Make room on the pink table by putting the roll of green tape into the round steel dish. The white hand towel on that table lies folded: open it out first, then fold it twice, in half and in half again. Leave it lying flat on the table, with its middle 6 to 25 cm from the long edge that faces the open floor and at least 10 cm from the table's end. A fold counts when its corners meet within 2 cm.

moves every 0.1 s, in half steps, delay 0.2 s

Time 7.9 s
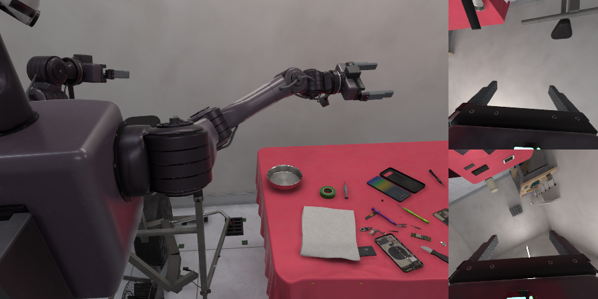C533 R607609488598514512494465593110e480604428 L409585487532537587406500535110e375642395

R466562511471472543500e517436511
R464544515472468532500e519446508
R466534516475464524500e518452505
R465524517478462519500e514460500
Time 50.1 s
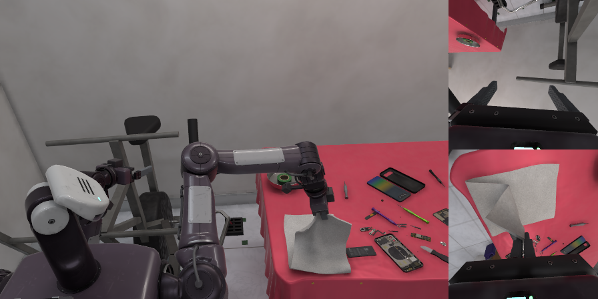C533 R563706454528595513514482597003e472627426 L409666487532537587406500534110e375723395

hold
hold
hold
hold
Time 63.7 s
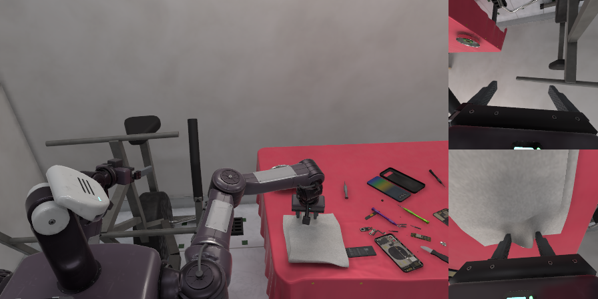C533 R556737488507593537402500518051e487653431 L409666487532537587406500534110e375723395

hold
hold
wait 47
R495496497500500500511
R489496498
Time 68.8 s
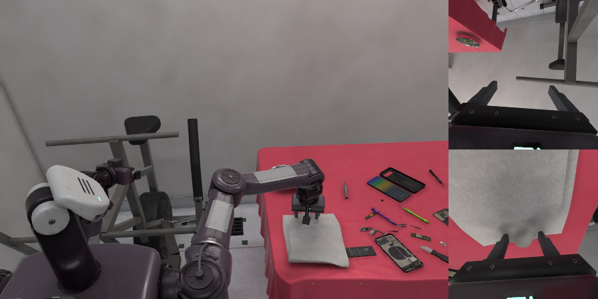C533 R556737488507593537402500518062e487653431 L409666487532537587406500534110e375723395

R487498498501500498522
R487498498
R487498498500500500521
R487498498
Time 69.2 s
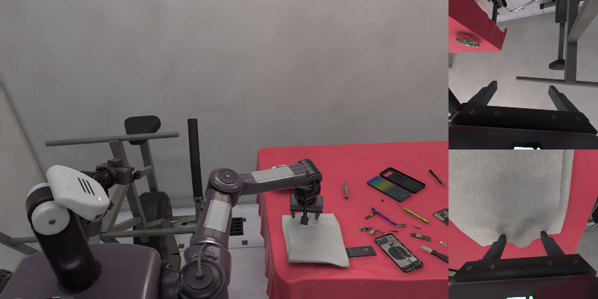C533 R554737488507592537402500518080e485653432 L409666487532537587406500534110e375723395

R484498499
R484496499
R489496498
hold
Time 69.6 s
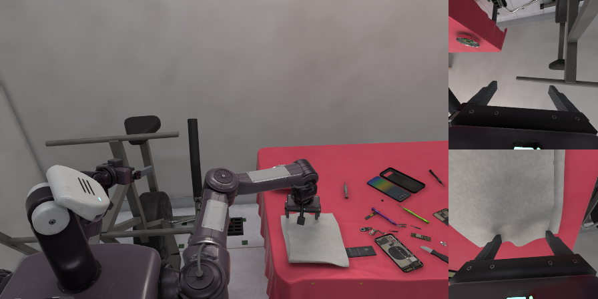C533 R551737488507593537402500518094e482653432 L409666487532537587406500534110e375723395

R497498498
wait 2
R498486499500500500490
R501476498500500500490
R506480499500500500490
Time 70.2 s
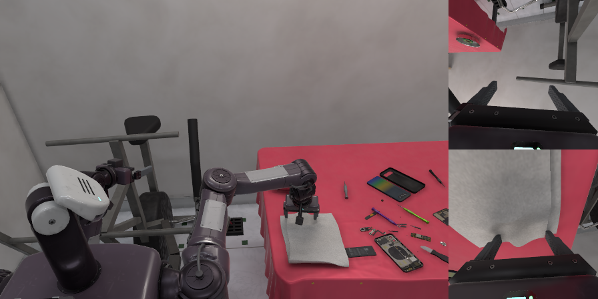C533 R550737488507593537402500518094e481652432 L409666487532537587406500534110e375723396

R511492498500500500480
R513500499
R510504499
R503508499
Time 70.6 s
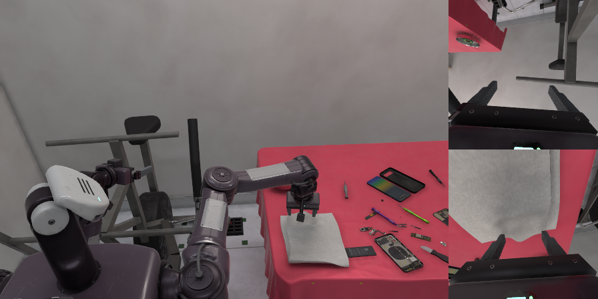C533 R552734488507593537402500518071e482651432 L409666486532537587406500534110e375723395

R499510497
R499512497
R498512499
hold
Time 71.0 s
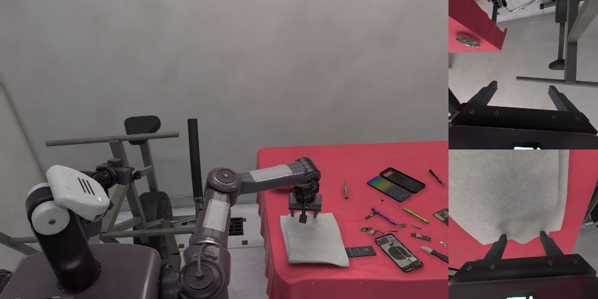C533 R553736488507593537402500518070e484653432 L409666487532537587406500534110e375723395

hold
hold
R498502499
R499502497500500500507
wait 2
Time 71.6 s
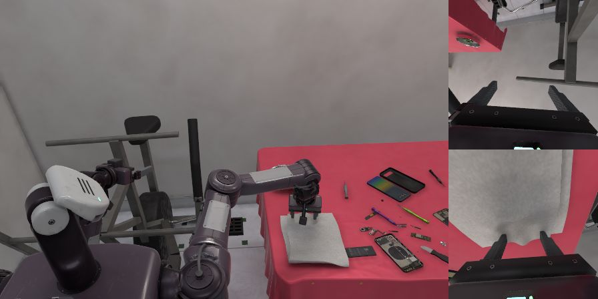C533 R553738488507593537402500518070e484654432 L409666486532537587406500534110e375723395

R498500499
R497500498500500500506
R495500497
R492500497500500500507
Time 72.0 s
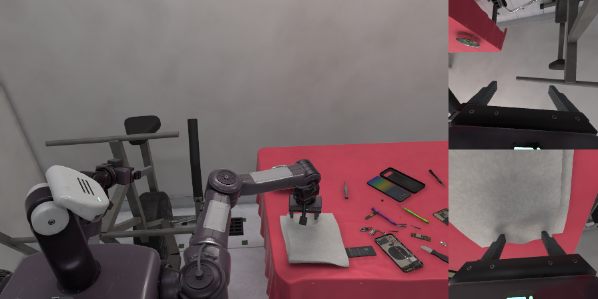C533 R554738488507593537402500518077e485654432 L409666486532537587406500534110e375723395

R489500498
R489500498500500500507
R489500498
R492500497
